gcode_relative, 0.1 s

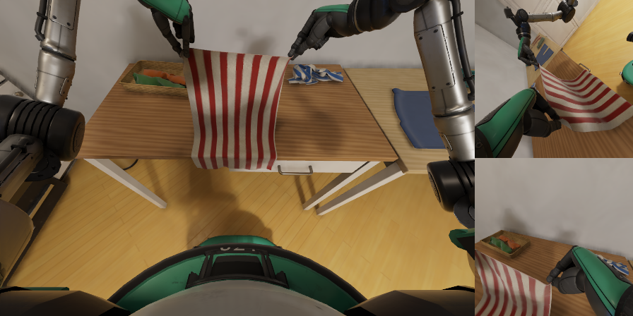R 571 -145 1101, 7 57 -82, 100 0 9, 0, tips 8 45 123, 19 42 123, 6 44 64, -10 43 56, -22 42 51. L 572 136 1103, 20 0 -98, 4 100 0, 0, tips 14 -38 126, 17 -51 125, 7 -45 63, -10 -43 56, -22 -41 51. Base. Head 0 52. Camera 119 0 1304, 53 0 -85, 0 -100 0

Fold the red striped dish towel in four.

T1 G91 G1 X-0.1 Y-0.1 Z0.3
T2 G91 G1 X0.0 Y0.0 Z0.0 A0.0 B0.0 C0.0 S0.3
